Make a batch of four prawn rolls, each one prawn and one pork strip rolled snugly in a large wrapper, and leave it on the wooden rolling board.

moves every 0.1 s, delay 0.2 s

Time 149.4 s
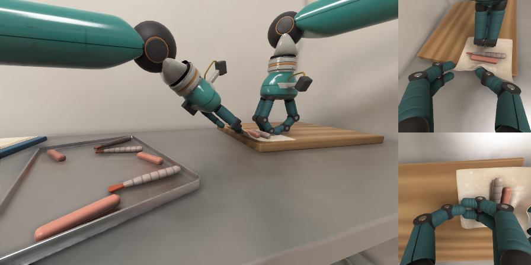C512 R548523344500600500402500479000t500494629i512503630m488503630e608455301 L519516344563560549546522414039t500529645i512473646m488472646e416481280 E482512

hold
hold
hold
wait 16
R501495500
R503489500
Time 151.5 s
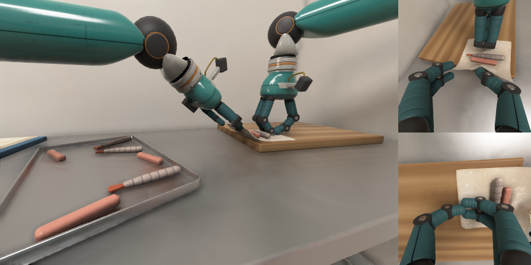C512 R548523344500600500402500479000t500494629i512503630m488503630e608455301 L519515344563560549546522414039t500529645i512472646m488472646e416481280 E482512

R508488501 L502499501
R511490502 L504498502
R513492503e505493493 L505498502
R514492504 L504498501e504495502
R513492503 L504498500
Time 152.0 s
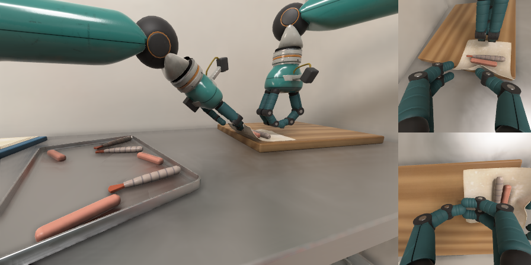C512 R551518345500600500402500479000t500494629i512503630m488503630e610452298 L520514344563560549546522414039t500529645i512472646m488472646e417481280 E482512

R512493503 L505497500
R508497502 L505500500
L505498502
R500500500 L505498502
L504499501
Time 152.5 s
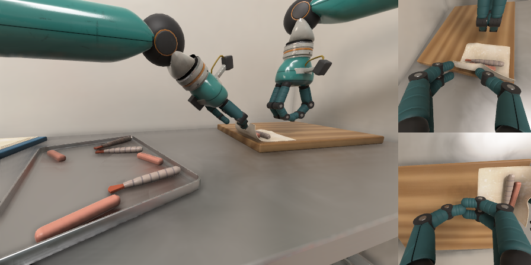C512 R557514346500600500402500479000t500494629i512503630m488503630e612451295 L522513345563560549546522414039t500529645i512473646m488472646e419479281 E482512

L504500500
L504501500
L504501501
L504501501
hold
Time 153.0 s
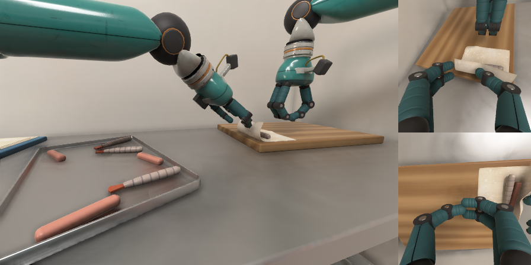C512 R557514346500600500402500479000t500494629i512503630m488503630e612451295 L525513345563560549546522414039t500529645i512472646m488472646e422479282 E482512

hold
hold
hold
hold
hold
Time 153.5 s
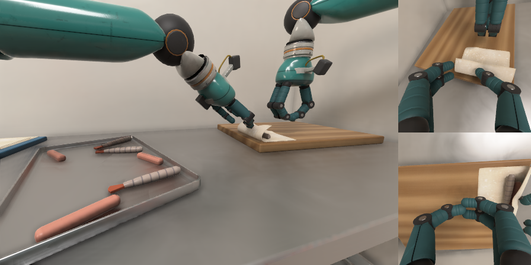C512 R557514346500600500402500479000t500494629i512503630m488503630e612451295 L525513345563560549546522414039t500529645i512472646m488472646e422479282 E482512

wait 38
L502501501
L503501503
L503502503
L503502502
L503502501
L504502501
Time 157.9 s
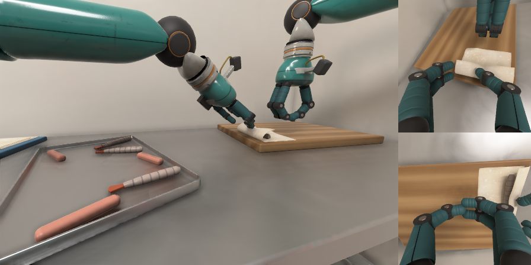C512 R557514346500600500402500479000t500494629i512503630m488503630e612451295 L526514346563560549546522414039t500529645i512472646m488472646e423480282 E482512

L504503501
L503502501
hold
L501501500
hold
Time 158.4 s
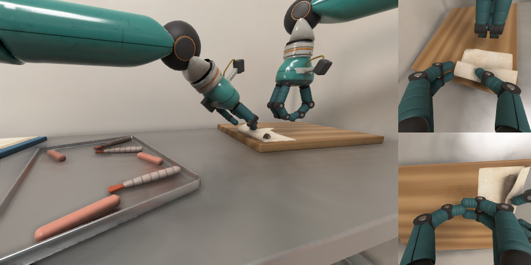C512 R557514346500600500402500479000t500494629i512503630m488503630e612451295 L528515347563560549546522414039t500529645i512473646m488472646e426480283 E482512

hold
Lt500501500
Lt500502501
hold
hold
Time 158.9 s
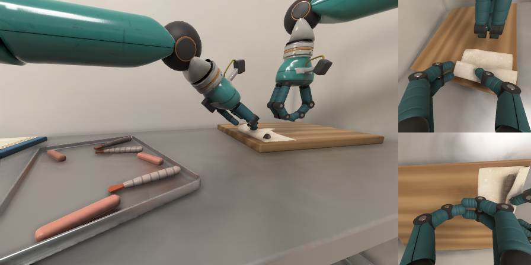C512 R557514346500600500402500479000t500494629i512503630m488503630e612451295 L529515347563560549546522414039t500528645i512472646m488472646e426480283 E482512

hold
hold
hold
hold
hold
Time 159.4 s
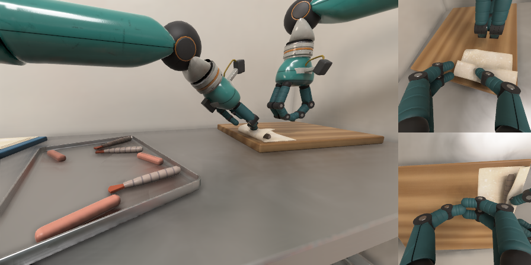C512 R557514346500600500402500479000t500494629i512503630m488503630e612451295 L528515347563560549546522414039t500529646i512472646m488472646e426480283 E482512

hold
hold
hold
Lt500502500
hold
hold
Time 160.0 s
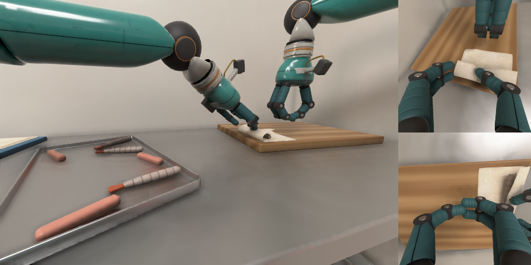C512 R557514346500600500402500479000t500494629i512503630m488503630e612451295 L528515347563560549546522414039t500529646i512472646m488472646e426480283 E482512

hold
hold
hold
hold
hold
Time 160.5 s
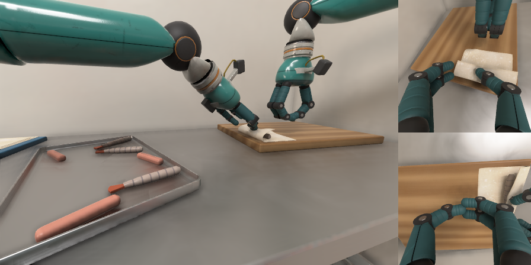C512 R557514346500600500402500479000t500494629i512503630m488503630e612451295 L528515347563560549546522414040t500529645i512472646m488472646e426480283 E482512

hold
hold
Lt500502501
hold
hold
hold
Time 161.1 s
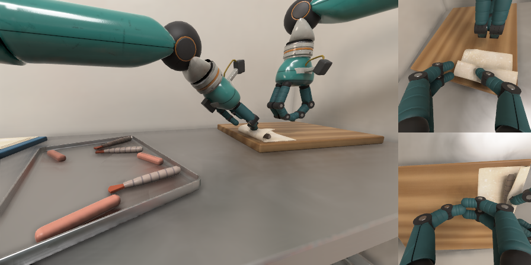C512 R557514346500600500402500479000t500494629i512503630m488503630e612451295 L529515347563560549546522414040t500530646i512473646m488472646e426480283 E482512

hold
Lt500501500
hold
L500500500
hold
hold
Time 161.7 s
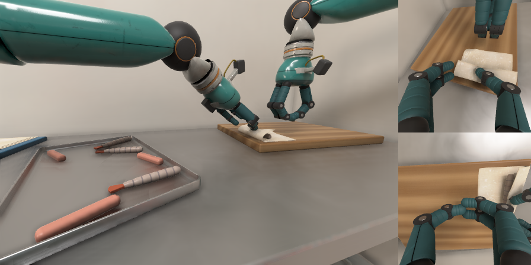C512 R557514346500600500402500479000t500494629i512503630m488503630e612451295 L529515347563560549546522414040t500529646i512473646m488472646e426480283 E482512

Lt500501500
hold
hold
hold
hold
hold
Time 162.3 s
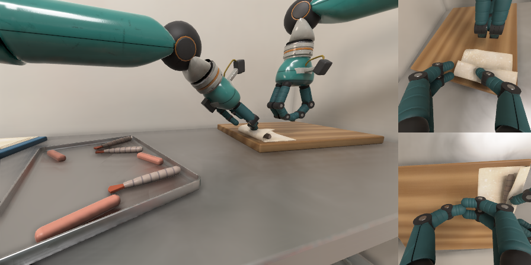C512 R557514346500600500402500479000t500494629i512503630m488503630e612451295 L528515347563560549546522414040t500530646i512472646m488472646e426480283 E482512

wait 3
L502500501t500499500
L504500501t500499500
L504500501t500499500
L503500501t500501500
L503500501t500501500
L504500501
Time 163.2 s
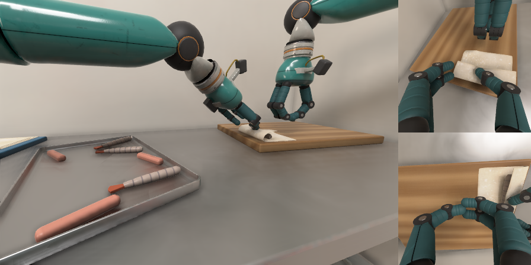C512 R557514346500600500402500479000t500494629i512503630m488503630e612451295 L530515347563560549546522414039t500529645i512472646m488472646e427480283 E482512

L504500500
L504499500
L504499500
L504500501
L503500501
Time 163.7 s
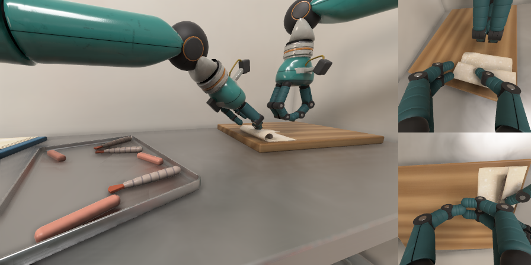C512 R557514346500600500402500479000t500494629i512503630m488503630e612451295 L532515347563560549546522414039t500529645i512472646m488472646e429480283 E482512

L502500501
L502500500
hold
hold
hold
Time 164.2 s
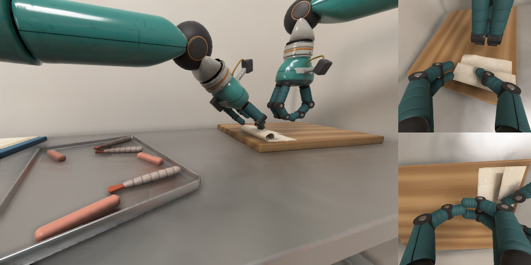C512 R557514346500600500402500479000t500494629i512503630m488503630e612451295 L533515348563560549546522414040t500529645i512472646m488472646e430480284 E482512

hold
hold
hold
hold
hold
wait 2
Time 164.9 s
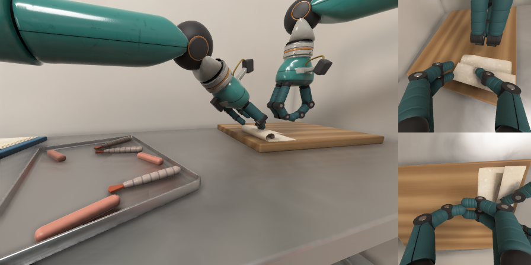C512 R557514346500600500402500479000t500494629i512503630m488503630e612451295 L533515347563560549546522414040t500529645i512472646m488472646e430480284 E482512

hold
hold
hold
hold
hold
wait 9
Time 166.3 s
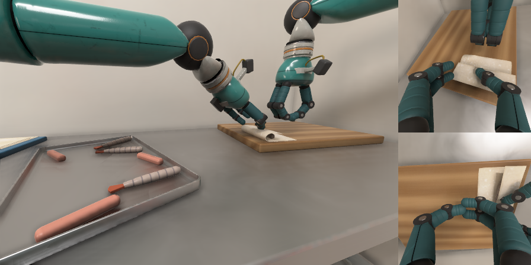C512 R557514346500600500402500479000t500494629i512503630m488503630e612451295 L533515347563560549546522414040t500529645i512473646m488472646e430480284 E482512

hold
hold
hold
hold
hold
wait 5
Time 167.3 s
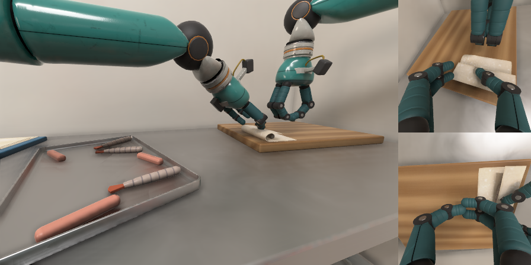C512 R557514346500600500402500479000t500494629i512503630m488503630e612451295 L533515347563560549546522414040t500529645i512472646m488472646e430480284 E482512

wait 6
L500499501
L500498501
L500497500
L500497500
L501496501
L501496501
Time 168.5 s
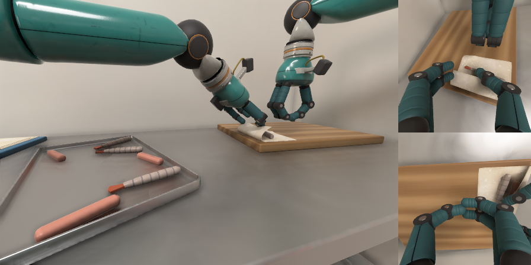C512 R557514346500600500402500479000t500494629i512503630m488503630e612451295 L533514348563560549546522414040t500529645i512473646m488472646e430480284 E482512

hold
hold
hold
hold
hold
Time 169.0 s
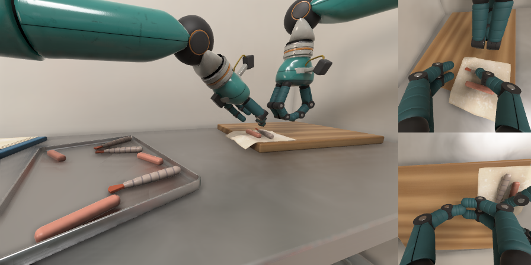C512 R557514346500600500402500479000t500494629i512503630m488503630e612451295 L533512348563560549546522414040t500529645i512473646m488472646e431479284 E482512

hold
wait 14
L486492498t500498500i500501500m500501500e486492498
L472485495t500495500i500505500m500509500
R498497500 L466482493m500504500
R497494500 L466483492499500501500t500495500m500504500
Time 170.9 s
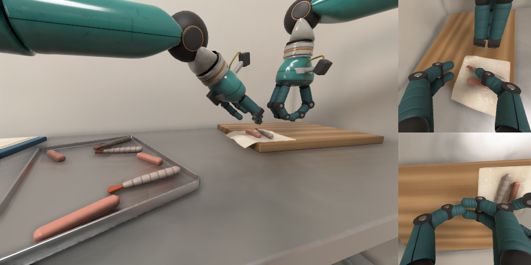C512 R557514346500600500402500479000t500494629i512503630m488503630e612451295 L527509347563560550546523414037t500528645i512474646m488474646e424477283 E482512

R497491500 L466488489499501504500t500495500i500504500m500504500e470486490
R497490500 L465494484499502507500t500495500i500504500
R498490500 L463497482498502508500t500498500i500501500m500501500
R498492500 L462496483497501508500t500495498i500504499m500503499
R499495500 L461496483498501508500t500499500i500501500m500501500e473484484
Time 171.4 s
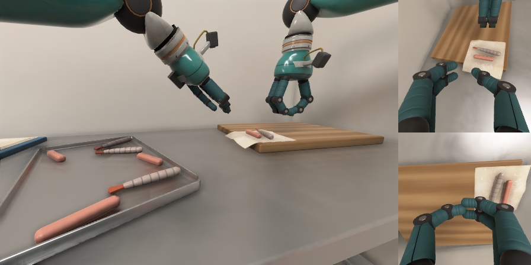C512 R556510346500600500402500479000t500494629i512503630m488503630e611450296 L508504340559566548543525413023t500520645i512480646m488480646e408471277 E482512

R499498500500499500500 L461497483498502508500t500496499i500503500m500503500
L461498484498502508500t500495499i500503499m500504499
L462498484498501509500t500500501i500501500m500500501
L463497482498501509500t500503501
L464497480497502508500i500499501m500498501e479486479
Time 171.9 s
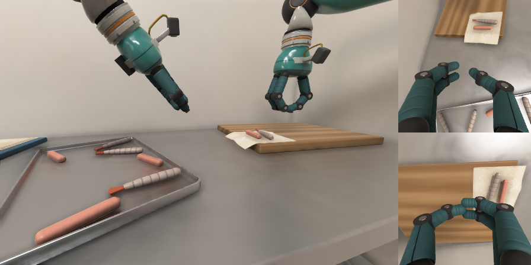C512 R555509346500600500402500478000t500494629i512503630m488503630e611450296 L486503330548575544536529411015t500516644i512483646m488484646e393464267 E482512

Re501503500 L464498481497502508500
L464498482498501508500
R501501500 L463500482498501509500
L463499483498502509500
L463498483498502508500
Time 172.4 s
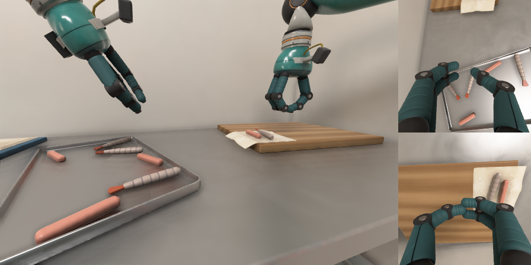C512 R555509346500600500402500479000t500494629i512503630m488503630e611451296 L467502321538583541530530410021t500520645i512482647m488482647e383459257 E482512

L462498484498501508500e485489475
L459500486497499508500
L457501487496498508500
L457503486496497508500
L457504486496497507500
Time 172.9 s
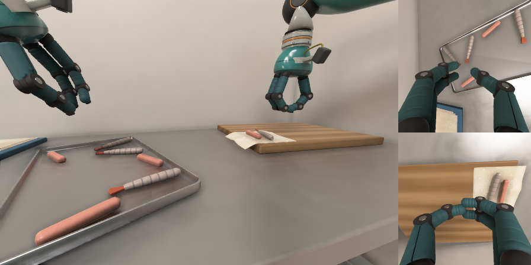C512 R556509346500600500402500479000t500494629i512503630m488503630e611451296 L442502311524590536525530408021t500520645i512482647m488482647e373454240 E482512

L458505486496497507500
L458505487496496508500
L458504487496496508500
L458503486496497507500
L457502485496497507500e496494476
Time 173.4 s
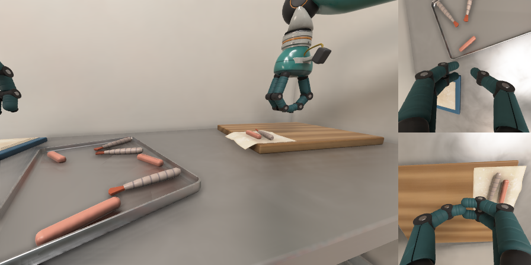C512 R556509346500600500402500479000t500494629i512503630m488503630e611451296 L421504304510594531526528408021t500520645i512482647m488482647e369453229 E482512

L457503485496497508500
L457504487496497508500
L458504488497497507500
L474503492498498504500
L492501498499499502500
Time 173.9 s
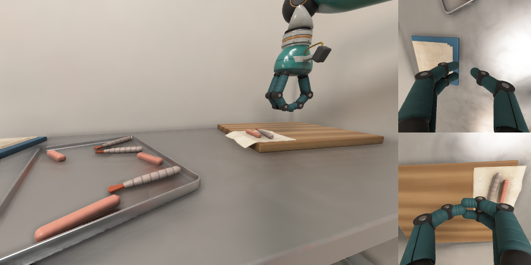C512 R555509346500600500402500479000t500494629i512503630m488503630e611451296 L396505296495597524528525407021t500520645i512482647m488482647e366451216 E482512

hold
hold
hold
Rt500500502i500501502m500501502
Rt500488511i500514512m500514512
Rt500464520i500540520m500541520
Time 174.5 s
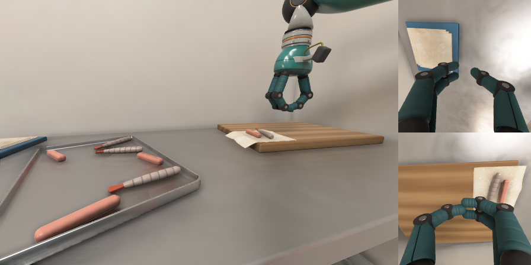C512 R555509346500600500402500479000t500493629i512503630m488503630e611451296 L392506295492597523529524407021t500520645i512482647m488482647e366451213 E482512

Rt500442516i500563515m500554516
Rt500446506i500551506m500551507
Ri500532497m500536497
Ri500517496m500520496
Rt500495499m500511497
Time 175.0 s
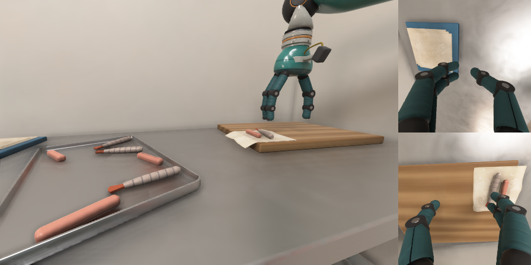C512 R555509346500600500402500479114t500432648i512564649m488563650e611451296 L392506295492597523529524407021t500520645i512482647m488482647e366451213 E482512

Rt500496500
Rt500497499
Rt500497499
Rt500499499
hold
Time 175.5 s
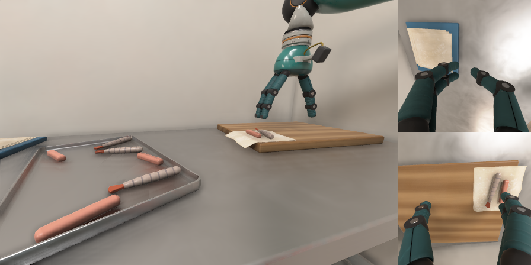C512 R555509346500600500402500479126t500425646i512574647m488574647e611451296 L392506295492597523529524407021t500520645i512482647m488482647e366451213 E482512

hold
hold
Re499495499
Re498490498
Re498489498
Re498489498
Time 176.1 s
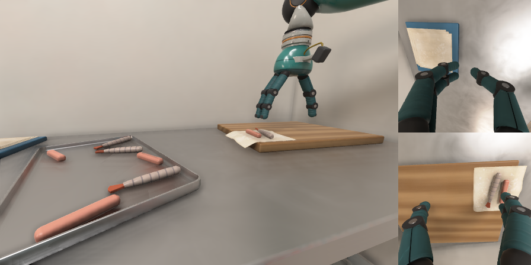C512 R555509346500600500402500479126t500425645i512574647m488574647e611448296 L392506295492597523529524407021t500520645i512482647m488482647e366451213 E482512

Re497489498 L500500500
Re497489498
Re497489498
Re497488498
Re496489498
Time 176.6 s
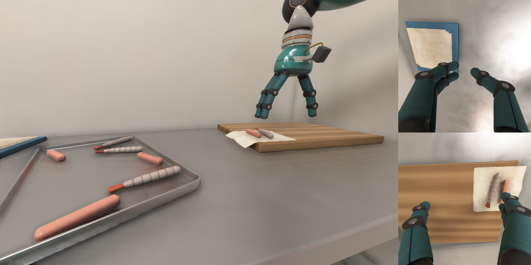C512 R555508346500600500402500478126t500425645i512574647m488574647e609442295 L392506295492597523529524407021t500520645i512482647m488482647e366450213 E482512

Re496488498
Re495488498
Re494486498
Re495489498
hold
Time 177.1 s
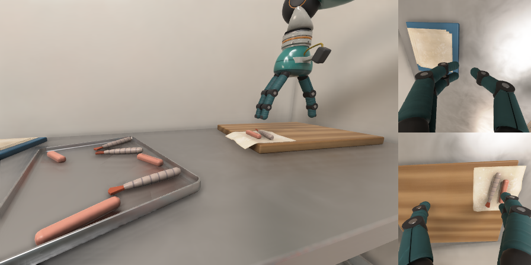C512 R556509346500600500402500479126t500425645i512574647m488574647e606436293 L392506295492597523529524407021t500520645i512482647m488482647e366451213 E482512

hold
hold
R496500499500500501500t500506500i500494500m500494500
R492501497500500502500t500512500i500488500m500488500
R491501497499500503500t500512500i500489500m500489500
R491500498499500504500t500510500i500490500m500490500e501506502
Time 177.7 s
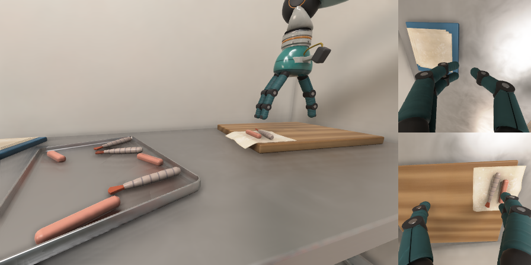C512 R554509346499600500402499479125t500428646i512571647m488571647e606434293 L392506295492597523529524407021t500520645i512482647m488482647e366451213 E482512

R491500498499501504500t500507500i500489500m500489500
R491501497499501503500t500506500i500489500m500489500
R491500498500500503500t500505500i500490500m500489500e501504502
R491501498500500503500t500506500i500489500m500489500
R492502498499500503500t500507500i500489500m500489500
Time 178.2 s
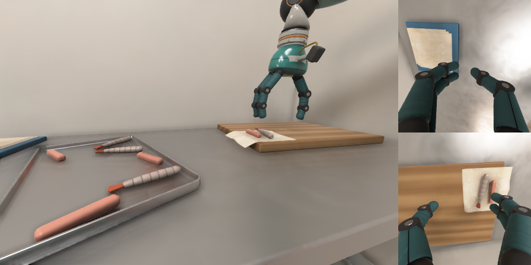C512 R550509344493600499402493479096t500442646i512554647m488555647e606435294 L392506295492597523529524407021t500520645i512482647m488482647e366451213 E482512

R491501498499500503500t500508500i500489500m500489500
R491501498499500503500t500509500i500489500m500489500
R491501497499500504500t500509500i500488500m500488500
R492501498500500504500t500509500i500488500m500488500
R493500498500500503500t500508500i500487500m500487500
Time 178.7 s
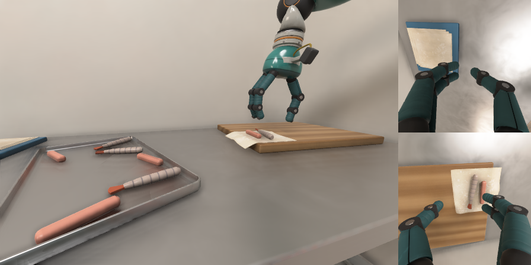C512 R545510343488599497403487480070t500452646i512539647m488539647e606437295 L392506295492597523529524407021t500520645i512482647m488482647e366451213 E482512

R495500499t500511500i500487500m500487500
Rt500512499i500487499m500487499
Rt500512499i500494499m500494499
Rt500513500i500494500m500494500
Rt500512500i500496500m500496500
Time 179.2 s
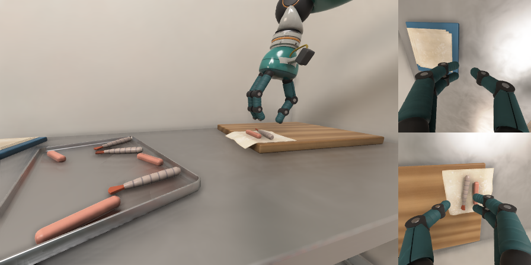C512 R541510343483599497404483480038t500466646i512521647m488521647e605437295 L392506295492597523529524407021t500520645i512482647m488482647e366451213 E482512

R501502500499500502500t500511500
R501505500499500505500t500505498i500494498m500494498
R501507500499500507500t500502500i500499500m500499500
R500507500498500508500t500505499i500496499m500496499
R500508500498500508500t500511496i500492497m500492497
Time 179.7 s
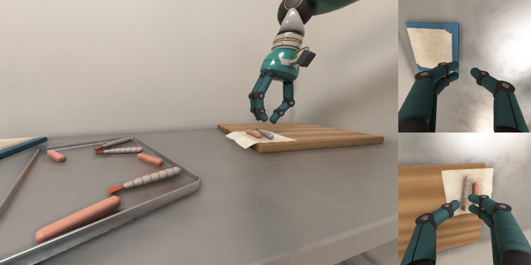C512 R542512343479598496405478480013t500483645i512513646m488513646e608439294 L392506295492597523529524407021t500520645i512482647m488482647e366451213 E482512

R500509500498500508500t500499500i500501500m500501500
R501509500498500508500t500498501m500504501
R501509500499500507500t500495503i500506502
R500507500499500506500
R500503500
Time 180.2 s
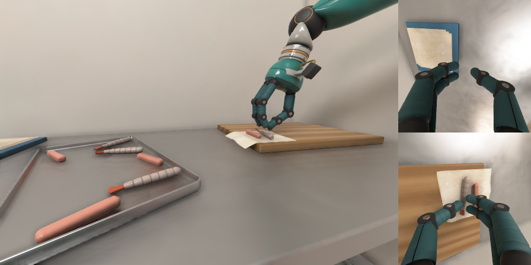C512 R541516342466594492408465481008t500486644i512511645m488511645e610442293 L392506295492597523529524407021t500520645i512482647m488482647e366451213 E482512

R500500500500500501500
hold
hold
hold
hold
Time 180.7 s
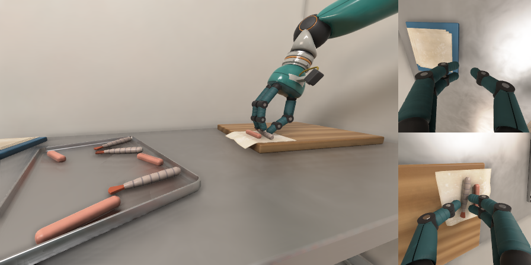C512 R541517342460591492411460481013t500484646i512514646m488514646e612444293 L392506295492597523529524407021t500520645i512482647m488482647e366451213 E482512

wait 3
R499501500
hold
R498501501
R498502502
R497502501
R496501499
R495502499
